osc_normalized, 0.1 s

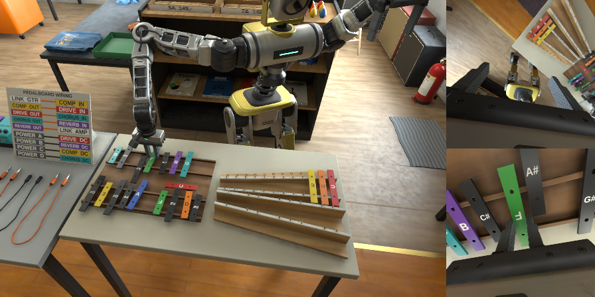R 94 -537 26, 0 0 -100, -49 -87 0, 21. L 384 122 537, 0 0 -100, 0 -100 0, 110. Base. Camera 944 -542 852, -67 24 -70, 34 94 0

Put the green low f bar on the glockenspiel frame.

[0.002, 0.002, 0.051, 0.000, 0.000, 0.000, 0.99, 0.000, 0.000, 0.000, 0.000, 0.000, 0.000, -1.00, 0.000, 0.000, 0.000]
